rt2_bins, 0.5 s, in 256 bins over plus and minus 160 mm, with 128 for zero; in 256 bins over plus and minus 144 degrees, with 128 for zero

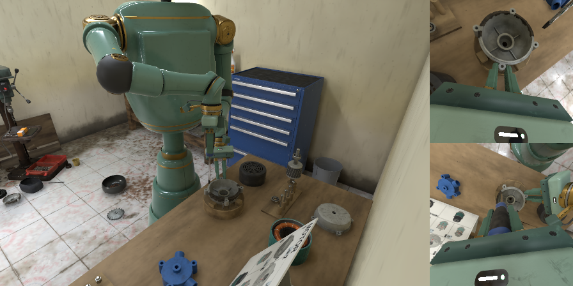R 350 -29 258, 10 -9 -99, -76 64 -14, 29. L 312 50 85, 56 -31 -77, -47 -88 0, 15. Base. Camera 971 -456 676, -72 52 -47, 58 82 1

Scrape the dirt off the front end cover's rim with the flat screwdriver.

0 128 133 128 128 128 110 211 128 128 128 128 128 128 254 128 128 128
